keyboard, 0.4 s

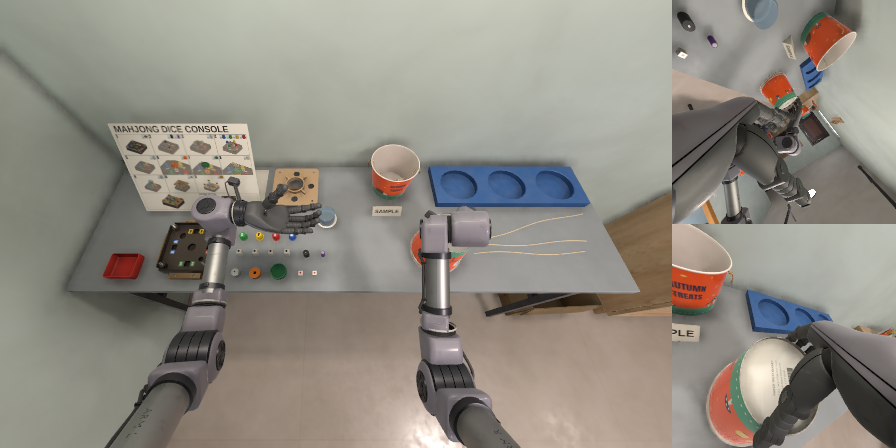R 329 656 322, 0 100 0, 65 0 76, 96, tips 15 -24 117, 27 114 119, 5 115 120, -17 110 119, -40 105 101. L -82 497 326, 80 -60 0, -60 -80 0, 96, tips 15 9 124, 26 -102 125, 5 -103 125, -16 -103 122, -39 -100 104. Base. Head 0 62. Camera 1596, 0 88 47, 100 0 0

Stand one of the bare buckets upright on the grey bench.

R> r43 w1 L> f5 w1 x31 thumb 0 -15 0 index -1 14 0 middle 0 14 0 ring 1 14 0 little 3 9 4
